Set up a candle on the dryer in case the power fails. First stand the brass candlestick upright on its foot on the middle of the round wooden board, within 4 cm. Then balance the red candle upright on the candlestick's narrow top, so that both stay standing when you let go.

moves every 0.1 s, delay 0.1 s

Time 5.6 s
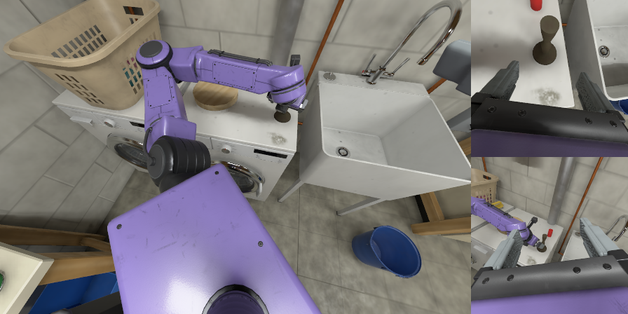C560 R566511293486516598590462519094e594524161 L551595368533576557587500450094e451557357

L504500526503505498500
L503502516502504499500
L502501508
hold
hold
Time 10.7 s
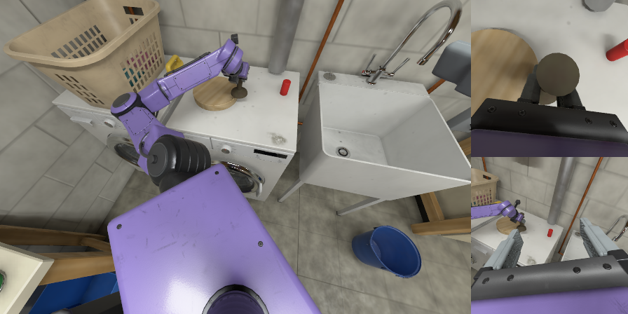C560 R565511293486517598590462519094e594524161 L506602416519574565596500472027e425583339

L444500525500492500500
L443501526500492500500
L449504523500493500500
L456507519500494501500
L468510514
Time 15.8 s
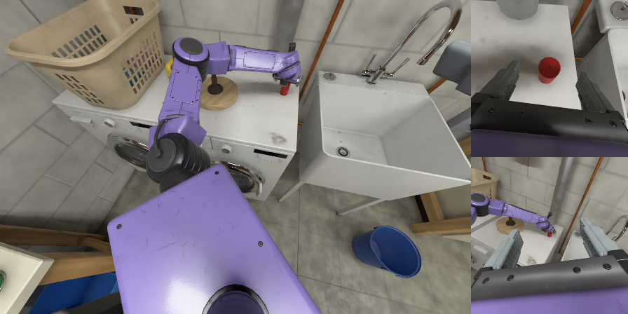C560 R566511293486516598590462519094e594524161 L566614426530571564590500457094e473556361

L508530517
L508528516500500500479
L506523513
L505518510
L503511506
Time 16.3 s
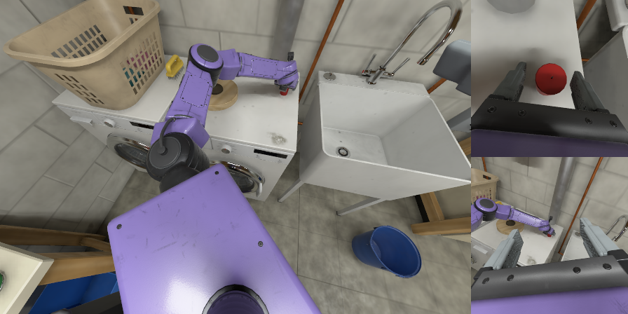C560 R566511293486516598590462519094e594524161 L569625432530572563591500458073e481560361

hold
hold
L500500500500501500460
L500500500500501500460
L500500500500500500460
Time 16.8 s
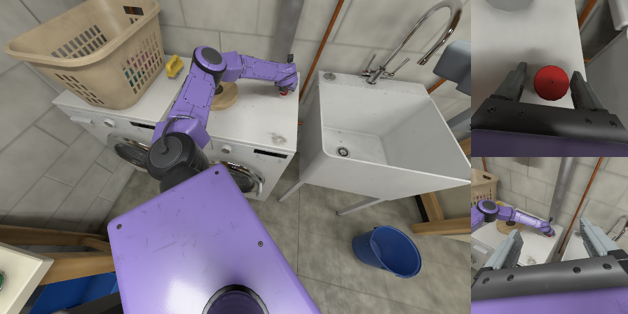C560 R566511293486516598590462519094e594524161 L570627433530571563590500457055e483561361

L500500500500500500460
L500500500501500500490
L500500500501500500490
L500500500500500500490
hold
hold
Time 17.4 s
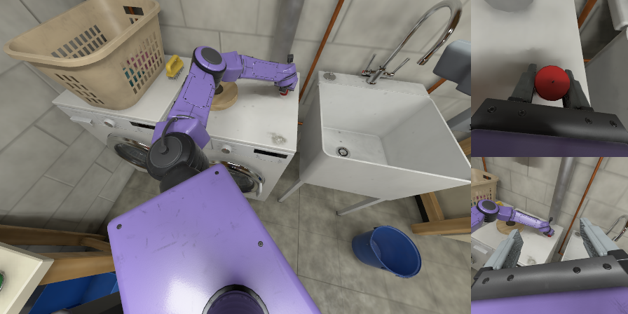C560 R566511293486516598590462519094e594524161 L570627433530571564590500457043e483561361

hold
hold
hold
L497491500
L493482500
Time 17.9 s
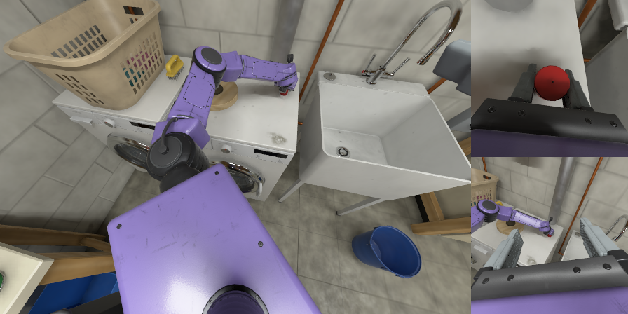C560 R566511293486516598590462519094e594524161 L570628433530571563590500457043e483561361

L483471500500498500500
L472464499500497500500
L459459498500494500500
L449456498500492500500
L441457498500490500500
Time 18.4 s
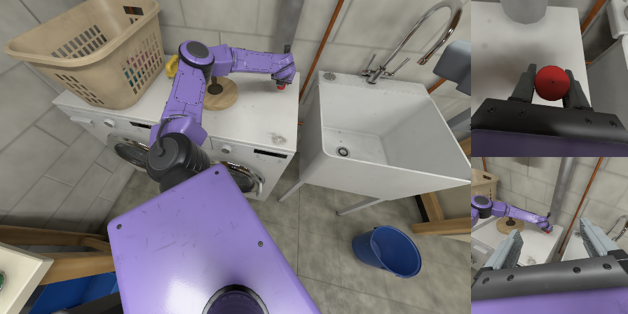C560 R565511293486516598590462519094e594524161 L560615433528571565592500460043e469557361

L437459498500489500500
L435461497500489500500
L434463497500489500500
L433464497500489500500
L432465498499489501500
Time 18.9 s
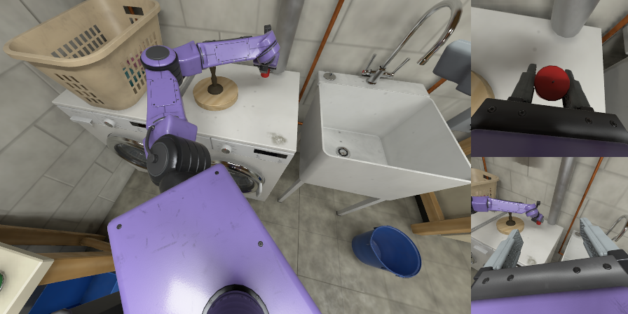C560 R566511293486516598590462519094e594524161 L537600432520571568596500472043e451560357

L431466498499488501500
L432468498499489501500
L436472497500489500500
L442476497500491500500
L451481498500493501500e482515486
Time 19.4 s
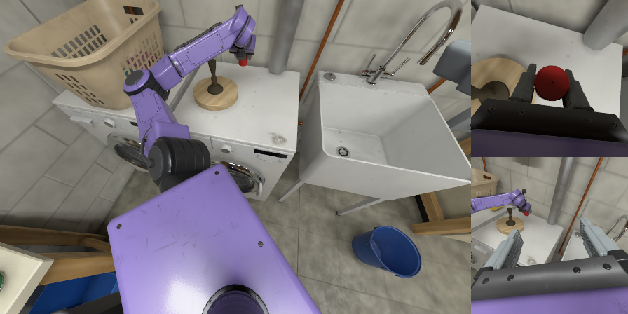C560 R566511293486516598590462519094e594524161 L508586431509571570599499488043e435574349

L460485499500495501500
L474491499
L486495499
hold
hold
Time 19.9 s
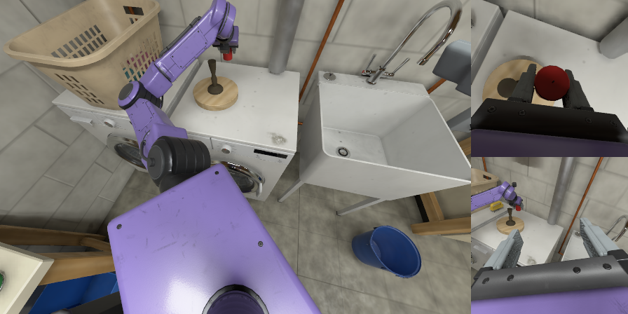C560 R566511293486516598590462519094e594524161 L495581431505571570600500493043e432577346

hold
hold
L490498500500499500500
L480497499
L470495499500498500500
L466495498500497500500
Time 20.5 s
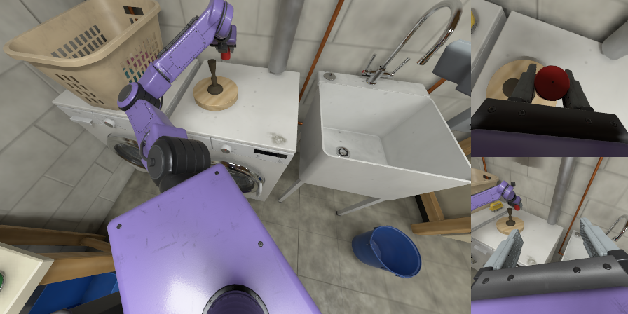C560 R566511293486516598590462519094e594524161 L492581431504571570600500494043e430578345

L466498498500497500500
L470503498500497500500
L478507499
L485509499
L492509499
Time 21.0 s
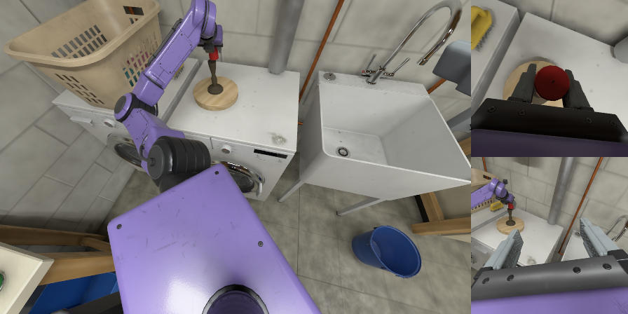C560 R566511293486516598590462519094e594524161 L480581430502571570600500497043e426583341

L496508500
L499506500
L499504500
hold
L500501499
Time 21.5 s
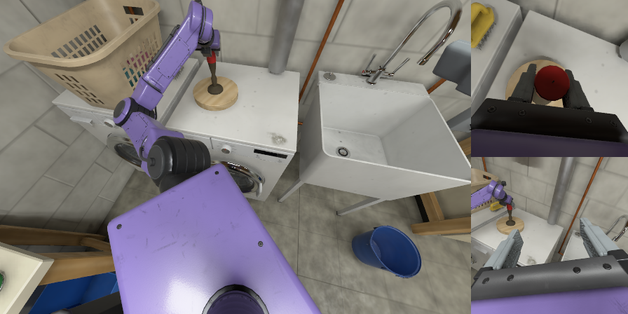C560 R566511293486516598590462519094e594524161 L478584430502571570600500498043e425585339

hold
hold
hold
L500501500500500500530
hold
hold
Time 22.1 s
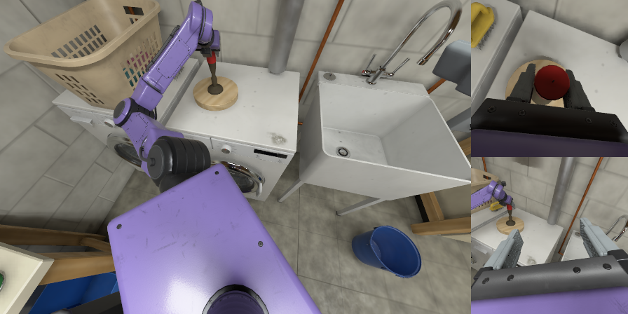C560 R566511293486516598590462519094e594524161 L478584430502571570600500498073e425585339

L500500500
L500498495500500500521
L500495487
L500489475
L499484464
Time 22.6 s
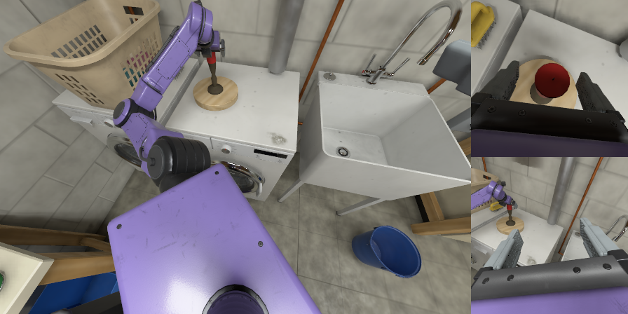C560 R566511293486516598590462519094e594524161 L478584429502571570600500498094e425585338

L499478456
L499474451
L499471452
L500472456
L500475463
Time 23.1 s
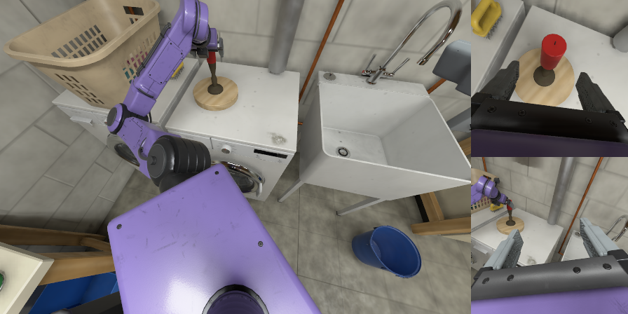C560 R566511293486516598590462519094e594524161 L477575412502571571600500498094e421586334

L500479470
L500485479
L500491488
hold
hold
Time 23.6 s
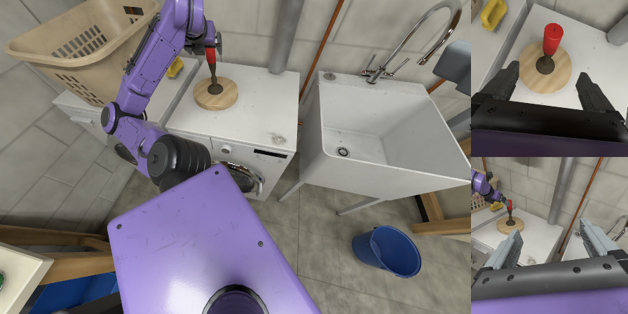C560 R566511293486516598590462519094e594524161 L477567401502571571600500498094e419583333

hold
hold
hold
hold
hold
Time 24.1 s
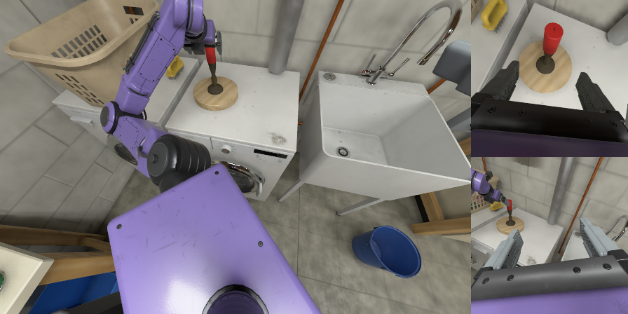C560 R566511293486516598590462519094e594524161 L477567400502571570600500498094e419583333

hold
hold
hold
hold
hold
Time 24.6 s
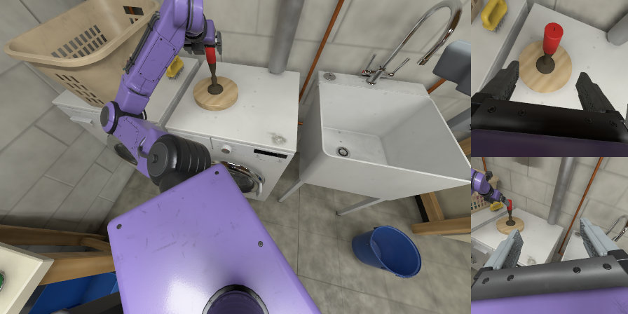C560 R566511293486516598590462519094e594524161 L477567400502571570600500498094e419583333

hold
hold
hold
hold
hold
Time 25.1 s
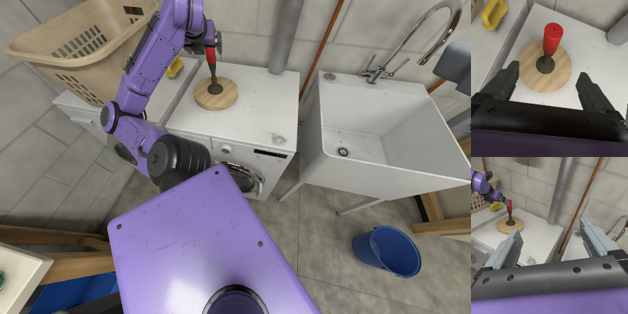C560 R566511293486516598590462519094e594524161 L477567400502571570600500498094e419583333

done
